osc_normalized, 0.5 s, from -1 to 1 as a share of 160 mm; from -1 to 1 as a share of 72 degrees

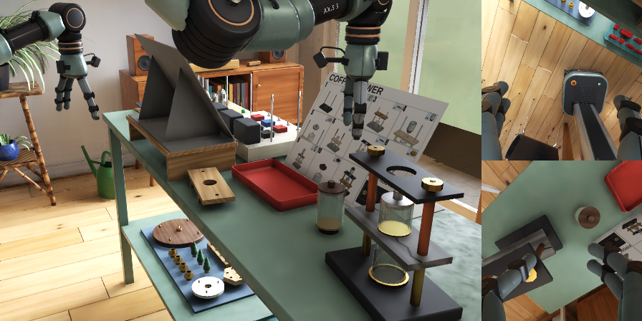R 499 -500 266, 0 0 -100, 86 52 0, 64, tips 0 -41 145, 12 40 147, -12 40 147. L 390 238 194, 0 0 -100, 0 -100 0, 126, tips 0 75 145, 12 -74 147, -12 -74 147. Base. Camera -308 -890 525, 72 59 -36, 63 -77 0

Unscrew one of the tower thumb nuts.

[-0.110, -0.207, 0.006, -0.004, -0.003, -0.271, 0.02, 0.000, 0.015, 0.002, 0.000, -0.018, 0.000, 0.000, -0.010, 0.001, 0.000, 0.000, 0.000, 0.000, 0.000, 0.000, -1.00, 0.000, 0.000, 0.000, 0.000, 0.000, 0.000, 0.000, 0.000, 0.000, 0.000, 0.000, 0.000]
